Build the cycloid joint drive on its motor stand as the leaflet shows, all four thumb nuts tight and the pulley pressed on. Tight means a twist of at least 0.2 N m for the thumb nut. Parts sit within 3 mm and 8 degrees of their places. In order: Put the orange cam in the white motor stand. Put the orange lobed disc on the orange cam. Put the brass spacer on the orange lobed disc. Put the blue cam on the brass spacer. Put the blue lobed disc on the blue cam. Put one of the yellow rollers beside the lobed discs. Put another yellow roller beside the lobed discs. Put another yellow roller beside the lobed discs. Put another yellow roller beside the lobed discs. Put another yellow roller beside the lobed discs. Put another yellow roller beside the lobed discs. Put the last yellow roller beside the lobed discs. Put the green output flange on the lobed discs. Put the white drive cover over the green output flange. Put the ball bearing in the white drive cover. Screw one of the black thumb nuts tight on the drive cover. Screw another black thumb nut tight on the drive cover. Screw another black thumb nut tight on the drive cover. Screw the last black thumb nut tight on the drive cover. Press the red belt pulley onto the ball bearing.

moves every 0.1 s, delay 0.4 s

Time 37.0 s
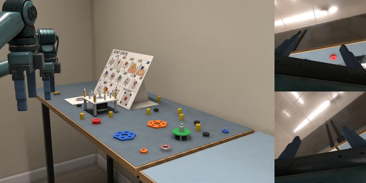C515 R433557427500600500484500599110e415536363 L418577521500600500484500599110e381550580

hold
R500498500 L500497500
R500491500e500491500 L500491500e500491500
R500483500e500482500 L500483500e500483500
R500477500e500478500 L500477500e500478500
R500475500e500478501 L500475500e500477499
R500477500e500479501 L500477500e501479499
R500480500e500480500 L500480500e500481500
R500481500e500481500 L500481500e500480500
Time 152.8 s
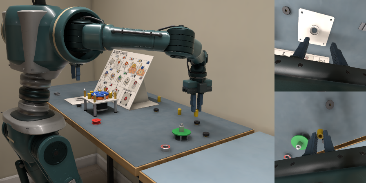C515 R558596542501600500594499535017e533522474 L414588654500600501444499583056e341526639

R458491526500505501500
R461492525500505500500
R464493525500504500500
R465493524500504501500
R466494522500505501500
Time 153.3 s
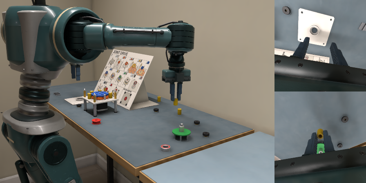C515 R537589556501600500597500526017e534520482 L414588655500600501444499583056e341526639

R467494522500505500500
R467493522500505500500e497495528
R466494523501505500500e495494531
R466495524501505500500
R467495524500505500500
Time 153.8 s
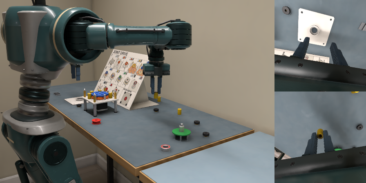C515 R517586568500600499599500517017e534519497 L414588655500600501444499583056e341526639

R467494524500505501500
R467496524500505501500
R467497524500505500500
R467498525500504500500
R467500526501504500500
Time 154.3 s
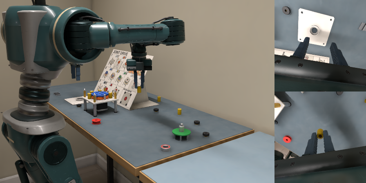C515 R499582581500600499600500507017e530517514 L414588655500600501444499583056e341525639

R467502528501505500500
R467502529500505500500
R468501529500505500500
R470502528501505500500
R473504525501504500500
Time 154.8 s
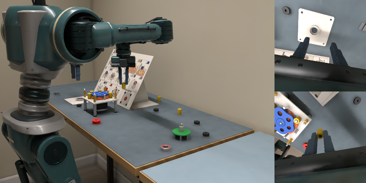C515 R480582596500600499600500498017e521518533 L414588654500600501444499583056e341525639

R478507520501503500500
R485510514
R492512508
R497508503
hold
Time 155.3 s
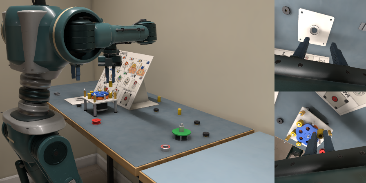C515 R465584610500600499600500490017e507520548 L414588655500600501444499583056e341525639

hold
hold
R501500501
R501501502
R500502501
R500503500
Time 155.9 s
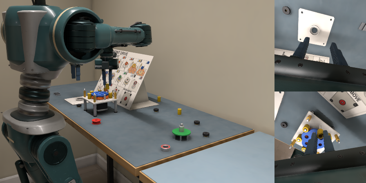C515 R462587612500600500599500490017e504522550 L414588655500600501444499583056e341525639

R500504500
R500505500
R500504500
R500504500
R500504500
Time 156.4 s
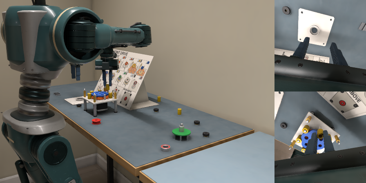C515 R463589612500600500599500490017e504523550 L414588655500600501444499583056e341525639

R500504500
R500505500
R500505500
R500504500
R500504500
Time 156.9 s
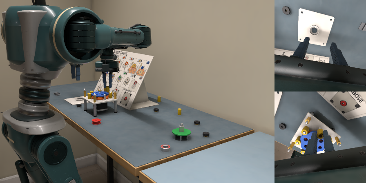C515 R463591612500600500599500490017e504524550 L414588655500600501444499583056e341525639

R500504500
R500504500
R500504500
R500504500
hold
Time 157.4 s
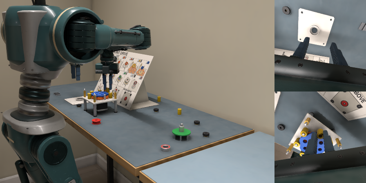C515 R463593612500600500599500490017e503525550 L414588655500600501444499583056e341525639

hold
R500500500
hold
R500500500499501500515
R500500500499501500508
R500500500500500500500
hold
